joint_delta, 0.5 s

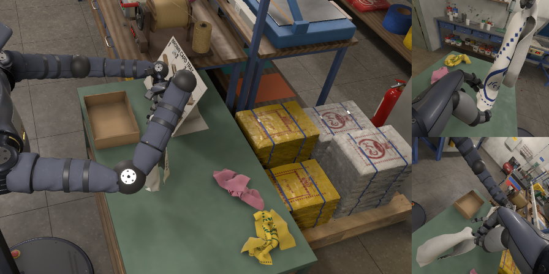R joints 84 21 -51 72 102 -99 -47, 556 -58 1313, 0 0 -100, -20 98 0, 0, tips 13 38 125, 18 49 125, 6 44 123, -10 43 56, -22 42 51. L joints 63 23 -54 54 110 -80 -19, 584 62 1123, -58 -41 -70, -57 82 0, 50, tips 15 -14 124, 24 -79 125, 6 -79 125, -10 -40 67, -21 -39 60. Torso joints 868. Base. Camera 224 -1038 2270, 33 62 -72, 93 -36 11

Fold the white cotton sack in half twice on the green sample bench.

R500500500499500500500501t505525490i502487495m499495497r500500500l501499500 L500500500500500500500499t500500500i500500501m500500500r500500500l500500500 B500500500
